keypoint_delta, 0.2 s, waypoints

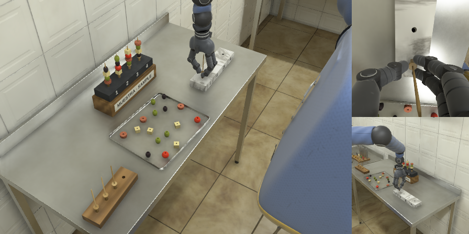R 118 993 1287, 5 100 0, 85 -4 -52, 6, tips 0 -14 176, 15 14 178, -15 15 178. Base. Camera 1070, 0 71 71, 100 0 0

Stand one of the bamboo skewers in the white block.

R501510499505500497494500504t500502498i500498499m500498500 B500500500
